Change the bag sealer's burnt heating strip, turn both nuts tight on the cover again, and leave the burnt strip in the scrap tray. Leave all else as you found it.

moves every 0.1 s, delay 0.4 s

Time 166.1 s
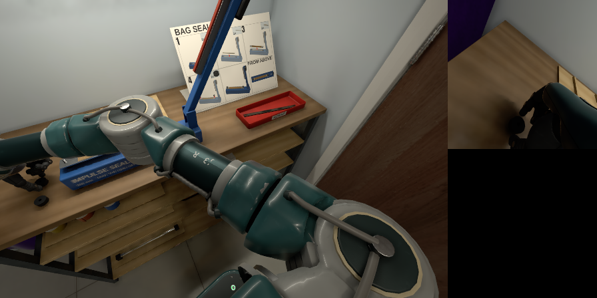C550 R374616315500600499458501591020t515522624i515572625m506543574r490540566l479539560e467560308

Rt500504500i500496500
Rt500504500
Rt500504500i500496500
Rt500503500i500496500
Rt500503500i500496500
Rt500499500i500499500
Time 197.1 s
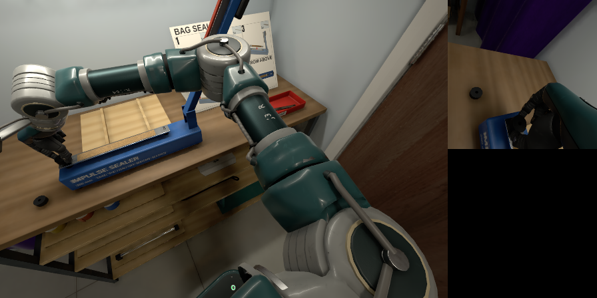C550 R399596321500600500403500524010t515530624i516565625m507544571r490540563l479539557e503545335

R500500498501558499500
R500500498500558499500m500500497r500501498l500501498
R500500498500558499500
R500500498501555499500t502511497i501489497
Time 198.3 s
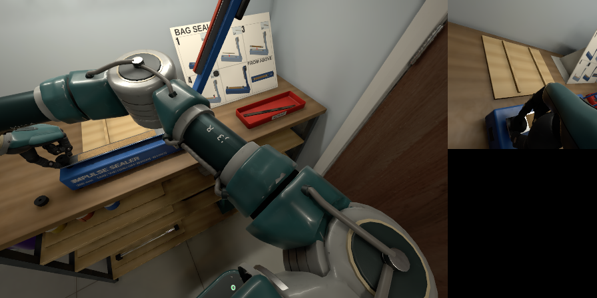C550 R399596320500600500509500600013t514528624i515568625m507544565r491540558l479540553e479542320

R499499500500447501500t501503501i500495500
R499499500500450501500t501500500i500499499e527510514
R499499499500464501500t501504499i501495499m500500501r500500501l500500501
Rt501509497i502489497m500500497r500500497l501500498
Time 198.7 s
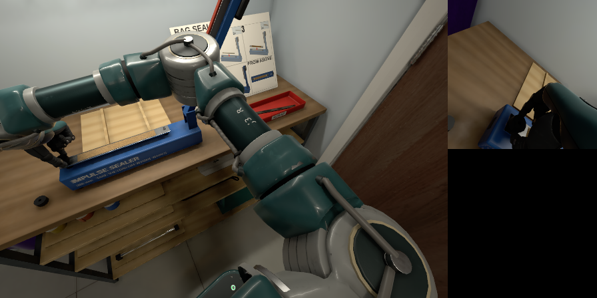C550 R399596321501600500434500575015t514526624i515568626m507544566r491539559l479539553e496543331

R500499498499509500500t501514496i502484496e498506500
R501500498499532500500t501508498i501490497m500500497r500500497l501501497
R501500498500547500500t501504499i500494498m500500497r500500497e475494488
R501499498500555500500t502505499i501492498m500500497l500500498
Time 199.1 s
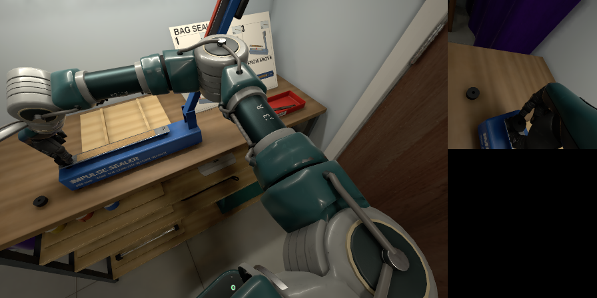C550 R399596321500600501403500524012t515528624i516567625m506544574r490540566l478539559e503545335

R500499498500558500500t501507498i501490497m500500497r500500497l500500498
R500499498501558500500t501509498i501488497m500500497l500500498
R500499498501558499500t501511497i501487496m500500497r500501497l500501498
R500499498501559499500t502512496i502486496m500500497l500501498
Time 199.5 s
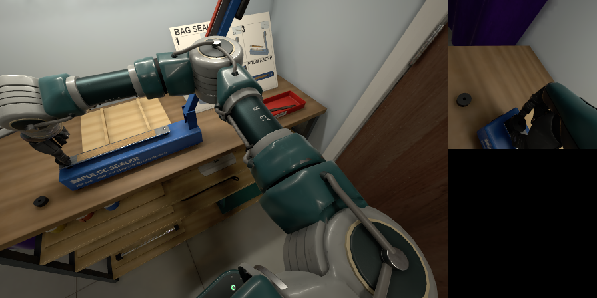C550 R399596321500600500425500566011t515529624i515567625m506544569r490540562l479540556e495544331

R500499497501547499500t501507498i501493498m500500499r500500499l500500499
Rt500501500i501500500m500500502r500499501l500499501
R501499499501494500500t500499500i500501500m500500502
R501499500500468500500t500498500i500501500r500500501
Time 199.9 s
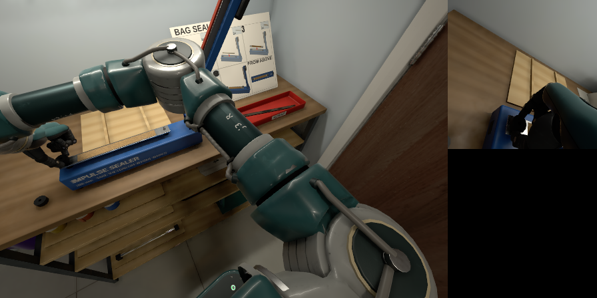C550 R399596320500600499499501600010t515529624i515565625m506544566r490541558l478541553e477544318

R501499501500452500500t500497500i500501500
R501499501500446500500t500497500i500502500
R501500500500444500500e543504531
R500500500500444500500t501498500m500500502r500500502l501500501
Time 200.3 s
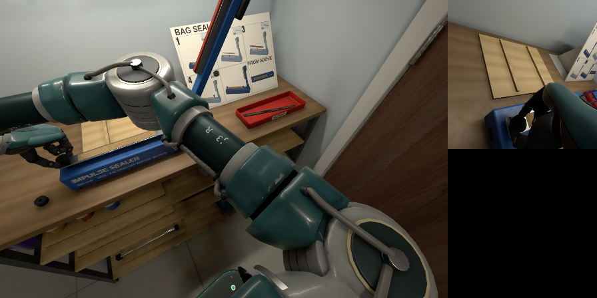C550 R399596320500600500516500599012t514528624i515568625m506544566r490540559l478540554e478543318

R500500500500445501500t501499501i500499500m500500505l501499502
R499499500499447501500i500499500m500500506r500500502l501499503
R499499500499455501500t500502500i500497500m500500506r500500505l500500505e521504510
R499499500500475501500t500505500i500496500m500500503l500500504
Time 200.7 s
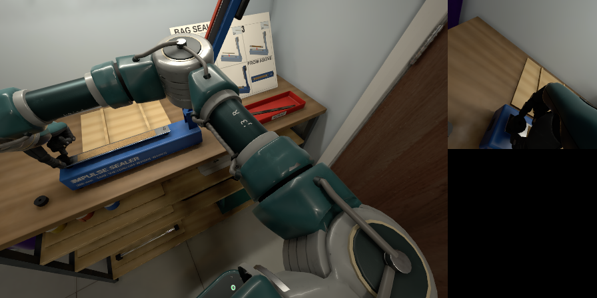C550 R399596321501600501434500575017t514525624i515570625m506544567r490540560l478540554e494543330

R499499500500493501500i500496500
Rt500499500i499500500
Rt500503499i500495499m500500499l500500499
Rt501510497i502489497m500500497r500500497l500500497
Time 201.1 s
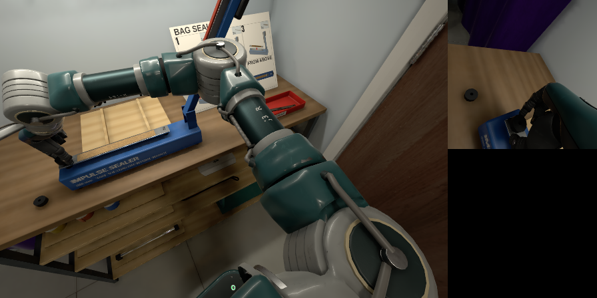C550 R399596321500600501403500525015t515525624i515568625m506543574r490540564l479539558e503545335

Rt501516496i502484496l501500497
R500499498500506500500m500500497r500500497l501501497
R501500498500524500500i502486496m500500497r500500497l501501497e491504497
R501500498500542500500m500500497
R501500498500552500500t502513496m500500497r500500497l500500498
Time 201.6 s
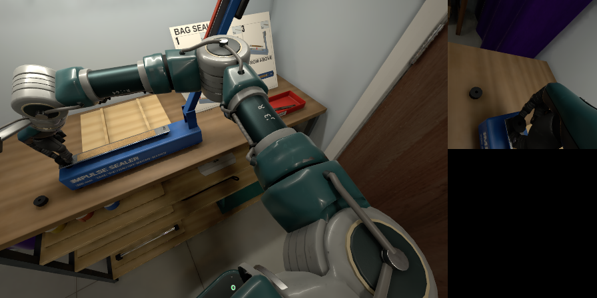C550 R399596321500600500403500524010t515529624i516565625m506543572r490540564l479539558e503545335

R501500497500556499500m500500497r500500497l500500498
R500500497500558499500
R500500498501558499500m500500497r500501498l500501498e455495467
R500500498501558499500
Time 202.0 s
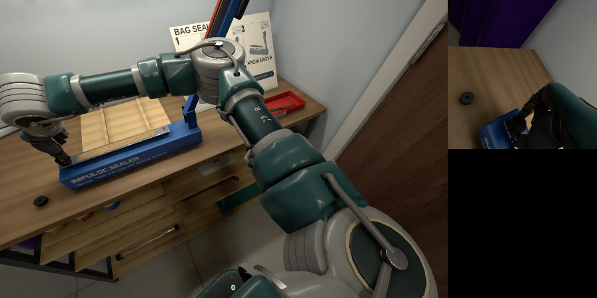C550 R399596321499600500427500568010t514530624i516565625m507543568r490540560l479540554e497544332

R500499498501554499500t502511497i501489497e458511464
R500499498500532499500t501504499i500497499m500500501l500500501
R500500498500505500500t501500500i500501500m500500502r500499501l500499501
R501500499500477500500t501499500i501501500
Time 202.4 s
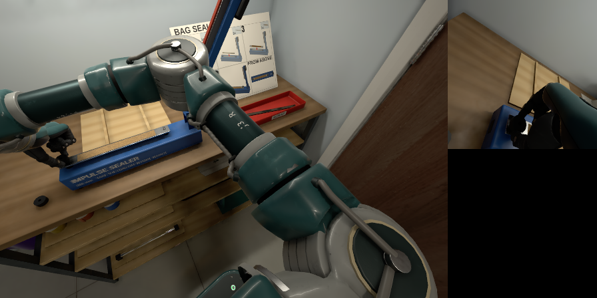C550 R399596320499600500491500600010t514529624i516565625m507544565r491541557l479541552e479542319

R501499500500456500500t501498500i501501500
R502499501500446500500t500497500i500501500
R502499500500445500500i500501500
R501500500500444500500i500501500
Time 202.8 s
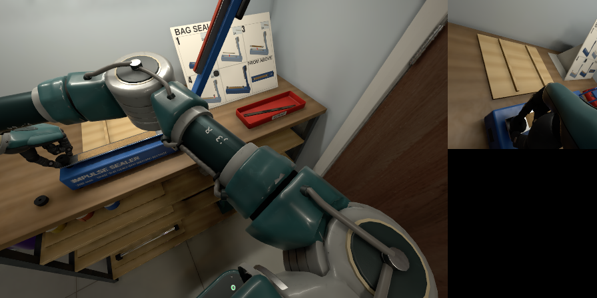C550 R399596320500600500523500597012t514529624i515567625m507543565r491540558l478540552e476544317

R499500499500444500500t500502501i499497500m500500509r499500508l501499507
R499500500500447500500t500504501i499495500
R499499500500451501500t500501500i499497500l500500505
R499499500499466501500t501503499i501495499m500501501r500501501e516509508
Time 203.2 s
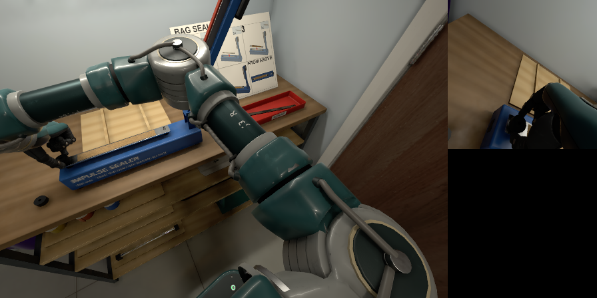C550 R399596321501600500440500580015t515526624i516569625m507543566r491540558l478540553e493542329

Rt501509497i502490497m500500497r500501498l500500498
R500500497500513500500t501514496i502485495r500500497e496506499
R501500496500536500500m500500497r500500497l501501497
R500499496500550500500t502514497i502485496m500500497r500500497
